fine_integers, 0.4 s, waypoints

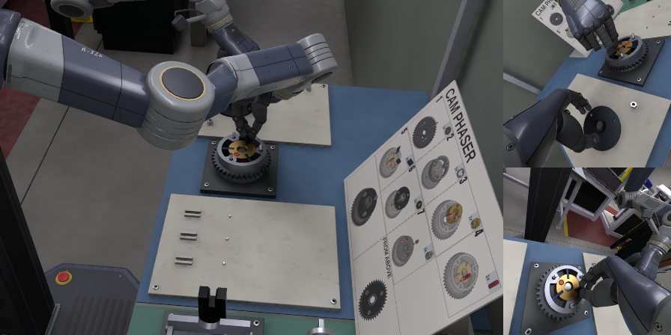R 462 79 75, 1 -1 -100, -83 56 -1, 0, tips 15 40 125, 24 54 126, 6 55 125, -10 42 56, -22 42 51. L 422 263 51, 0 0 -100, -87 49 0, 47, tips 15 -16 124, 24 -78 125, 6 -78 125, -10 -40 66, -21 -39 60. Base. Camera 487 -793 802, -1 73 -69, 100 6 4
46187,7861,7546,-14775,27698,-125,4,1498,3978,12461,2411,5422,12593,645,5541,12537,-986,4214,5617,-2204,4217,5091,42176,26296,5091,-15794,27127,-32,4701,1458,-1568,12441,2352,-7768,12543,599,-7770,12508,-969,-4017,6607,-2106,-3944,5981,0,0,0

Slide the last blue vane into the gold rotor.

46011,7779,7455,-14203,27292,-1606,0,1716,5655,11824,2201,4563,12278,556,4883,12173,-995,4231,5609,-2136,4138,5148,42178,26300,5091,-15789,27121,-18,4668,1468,-1568,12442,2350,-7775,12541,596,-7776,12504,-973,-4016,6607,-2084,-3946,5995,-5,18,0
